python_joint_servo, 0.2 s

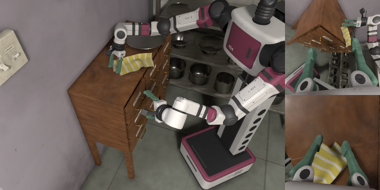R joints 47 42 40 -135 79 -38, 594 -388 936, 32 11 -94, 32 -95 0, 56. L joints 40 2 88 61 -89 30, 549 -4 1007, 15 -87 -47, -12 -49 87, 100. Torso joints 797. Camera 813 621 1818, -24 -63 -74, -92 38 -3
right.servo_j([0.813, 0.739, 0.693, -2.351, 1.385, -0.665])
right.gripper.move(0.056)
left.servo_j([0.694, 0.035, 1.530, 1.059, -1.557, 0.525])
left.gripper.move(0.100)
torso.move(0.797)

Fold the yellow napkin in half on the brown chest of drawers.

right.servo_j([0.797, 0.738, 0.698, -2.344, 1.376, -0.676])
